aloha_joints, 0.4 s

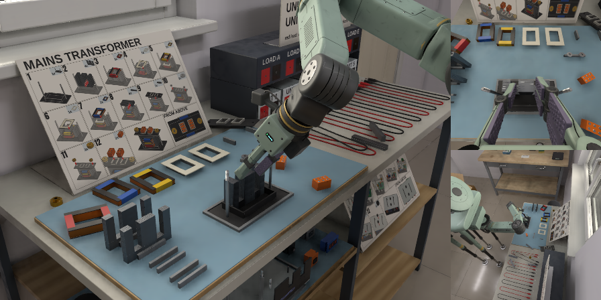R joints 17 110 -94 139 -108 96 130, 564 232 99, 59 -8 -80, -13 -99 0, 36. Torso joints 581. Base. Camera 168 894 512, 51 -74 -44, -83 -56 0
[0.297, 1.923, -1.643, 2.428, -1.882, 1.668, 2.277, 0.30, 0.581, 0.000, 0.000, 0.000]

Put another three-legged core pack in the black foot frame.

[0.310, 1.979, -1.503, 2.364, -1.748, 1.700, 2.193, 0.30, 0.581, 0.000, 0.000, 0.000]
